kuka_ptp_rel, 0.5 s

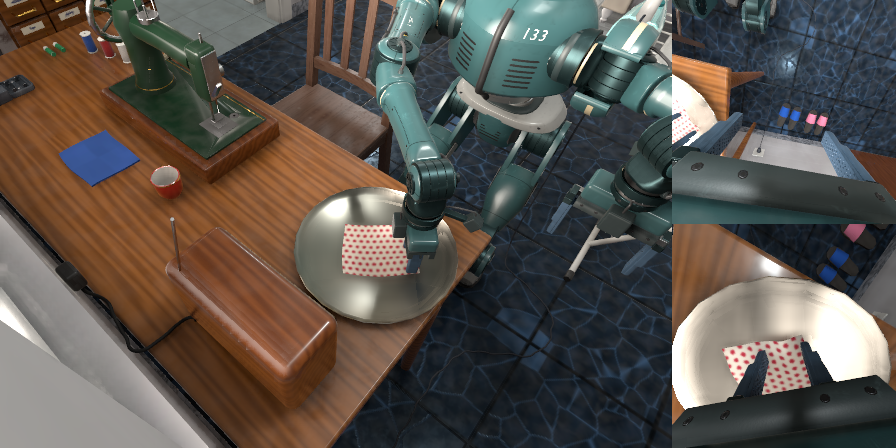R joints 92 -18 -96 33 -83 89 -79, 544 104 782, 0 0 -100, 77 64 0, 46. L joints 104 66 -83 102 100 -109 38, 426 343 915, 0 0 -100, 0 100 0, 110. Torso joints 210. Camera 984 277 1467, -47 -38 -80, -65 76 1

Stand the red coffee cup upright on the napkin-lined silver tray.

R: PTP_REL {A1 6.37, A2 6.31, A3 0.27, A4 6.01, A5 -0.17, A6 4.92, A7 -0.46}
R: GRIP(61.9)
